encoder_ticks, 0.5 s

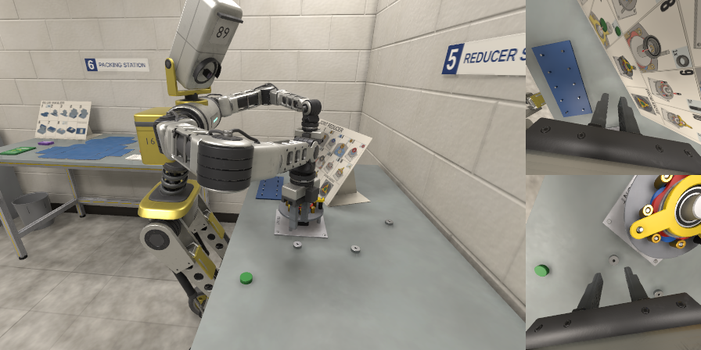R joints 96 60 -104 120 -92 81 -77, 377 -238 94, 0 0 -100, 70 72 0, 39. L joints 102 38 -103 98 -81 84 119, 461 161 148, 0 0 -100, 88 -48 0, 18. Torso joints 382. Base. Camera 275 -854 485, 0 93 -38, 100 0 1
3144,2734,862,3409,1005,2969,1175,39,3213,2485,879,3159,1126,3004,3403,18,382,0,0,2048

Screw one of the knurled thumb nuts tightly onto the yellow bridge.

3065,2716,830,3382,924,2897,1186,39,3213,2485,879,3159,1126,3004,3404,18,382,0,0,2048
